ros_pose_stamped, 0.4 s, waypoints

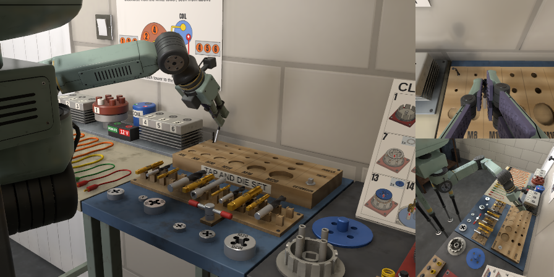R 816 119 141, 71 1 -70, 1 -100 0, 5. Base. Camera -40 -521 416, 75 59 -30, 62 -78 1
pose: {position: {x: 0.8156, y: 0.1186, z: 0.1413}, orientation: {x: -0.922, y: -0.004, z: -0.386, w: 0.003}}
gripper: {position: 0.0054}
base: {forward: 0.0000, left: 0.0000, turn_left: 0.000}

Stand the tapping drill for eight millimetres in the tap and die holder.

pose: {position: {x: 0.8604, y: 0.1443, z: 0.1373}, orientation: {x: -0.867, y: -0.003, z: -0.499, w: 0.002}}
gripper: {position: 0.0000}
base: {forward: -0.0004, left: 0.0002, turn_left: 0.000}
